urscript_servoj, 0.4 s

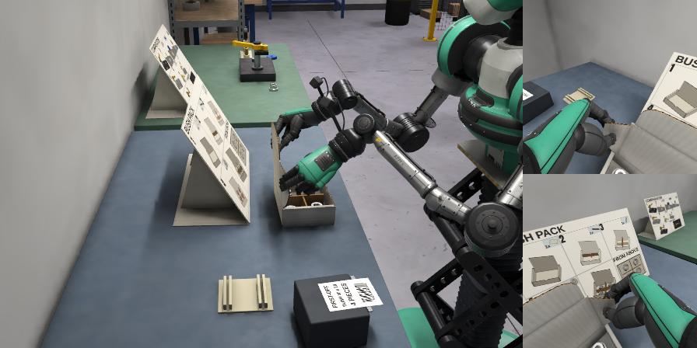R joints 25 12 -23 115 -8 -84 91, 574 -122 137, 52 44 -73, 62 -79 -3, 0, tips 14 42 124, 24 52 125, 6 57 126, -10 43 56, -22 42 51. L joints 42 28 -45 112 4 -86 114, 575 82 135, 51 -45 -73, -64 -77 4, 0, tips 13 -42 123, 23 -52 125, 10 -56 127, -11 -43 56, -22 -42 51. Torso joints 287. Base. Camera 712 1135 717, -6 -88 -47, -100 8 -1
servoj([0.4359, 0.2171, -0.3945, 2.0051, -0.1457, -1.4625, 1.5842]) # right
rq_move(255) # right
set_thumb([0.014, 0.042, 0.124]) # right
set_index([0.024, 0.052, 0.125]) # right
set_middle([0.006, 0.057, 0.126]) # right
set_ring([-0.010, 0.043, 0.056]) # right
set_little([-0.022, 0.042, 0.051]) # right
servoj([0.7250, 0.4879, -0.7912, 1.9574, 0.0637, -1.4950, 1.9828]) # left
rq_move(255) # left
set_thumb([0.013, -0.042, 0.123]) # left
set_index([0.023, -0.052, 0.125]) # left
set_middle([0.010, -0.056, 0.127]) # left
set_ring([-0.011, -0.043, 0.056]) # left
set_little([-0.022, -0.042, 0.051]) # left
set_torso([0.287])
set_base([0.000, 0.000, 0.0000])

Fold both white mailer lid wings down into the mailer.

servoj([0.4857, 0.2056, -0.4981, 1.9796, -0.2656, -1.5709, 1.7448]) # right
rq_move(254) # right
set_thumb([0.020, 0.058, 0.117]) # right
set_index([0.022, 0.045, 0.122]) # right
set_middle([0.005, 0.043, 0.119]) # right
set_ring([-0.011, 0.042, 0.056]) # right
servoj([0.7461, 0.4007, -0.8349, 1.9265, -0.0475, -1.6334, 2.0740]) # left
set_thumb([0.019, -0.057, 0.117]) # left
set_index([0.021, -0.045, 0.122]) # left
set_middle([0.005, -0.039, 0.117]) # left
set_little([-0.021, -0.041, 0.052]) # left
set_base([0.000, 0.000, 0.0004])
